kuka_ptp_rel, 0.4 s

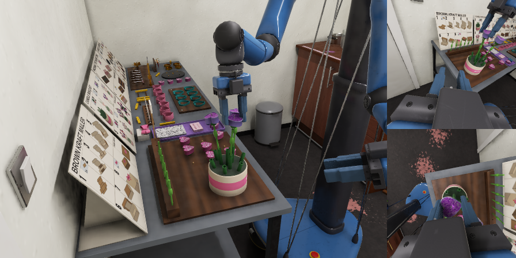R joints -38 42 73 8 -107 -42, 543 178 285, 3 19 -98, 99 -13 0, 42. L joints 60 12 90 73 -105 -82, 451 450 256, 70 -63 -34, -67 -74 0, 30. Torso joints 832. Base. Camera 899 829 660, -30 -83 -48, -93 37 -6

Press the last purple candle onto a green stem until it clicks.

R: PTP_REL {A1 0.01, A2 -0.16, A3 -0.04, A4 -0.01, A5 0.19, A6 -0.04}
R: GRIP(31.8)
